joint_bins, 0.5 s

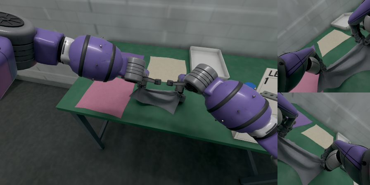R joints 66 30 -57 102 24 -80 55, 544 -88 89, 1 1 -100, 100 1 1, 0, tips 16 43 122, 24 52 125, 6 51 124, -11 43 56. L joints 110 32 -115 102 41 -59 92, 542 79 89, 1 0 -100, -100 1 -1, 0, tips 8 -64 115, 20 -38 120, 4 -72 125, -13 -56 122. Torso joints 475. Base. Head 12 50. Camera 140 16 540, 63 13 -77, 21 -98 0

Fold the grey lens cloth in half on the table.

141 128 136 138 139 108 124 0 128 128 128 128 128 128 128 128 128 128 128 128 144 135 136 142 146 116 118 0 128 128 128 128 128 128 128 128 128 128 128 128 128 128 128 128 128 128
